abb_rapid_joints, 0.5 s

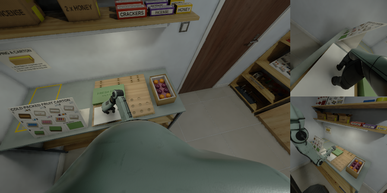R joints -13 14 88 36 -92 -75, 522 227 32, 1 1 -100, -3 100 0, 10, tips 20 36 148, 21 77 151, 8 52 82, -13 49 73. Torso joints 682. Base. Head -12 57. Camera 98 -14 869, 53 -11 -84, -20 -98 0
MoveAbsJ [-12.6,13.5,87.9,36.4,-92.1,-74.6], vmax, fine, tool0;
g_MoveTo 10.0;
Set_thumb [19.8,35.5,148.5];
Set_index [21.2,77.0,150.6];
Set_middle [8.4,52.2,82.4];
Set_ring [-13.4,48.5,73.3];
Set_torso [682.2];
Set_base [0.0,0.0,0.0];
Set_head [-11.6,57.3];

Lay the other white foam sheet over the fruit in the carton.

MoveAbsJ [-12.6,13.8,91.3,36.3,-95.2,-72.4], vmax, fine, tool0;
g_MoveTo 0.0;
Set_thumb [21.0,50.1,144.2];
Set_index [23.0,60.9,145.4];
Set_middle [8.5,52.4,76.8];
Set_ring [-13.4,50.1,69.0];
Set_head [-11.7,57.2];
